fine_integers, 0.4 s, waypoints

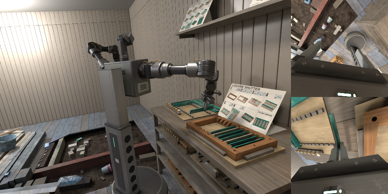R 390 -502 116, 19 33 -93, -47 -80 -38, 7. L 335 492 398, 0 0 -100, 0 -100 0, 110. Base. Camera -821 -1054 560, 69 69 -24, 68 -72 -11
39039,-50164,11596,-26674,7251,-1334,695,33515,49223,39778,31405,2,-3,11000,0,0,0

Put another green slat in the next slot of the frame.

29060,-62290,11641,-25301,6698,-1794,0,33546,49262,39755,31411,11,-9,11000,0,0,2
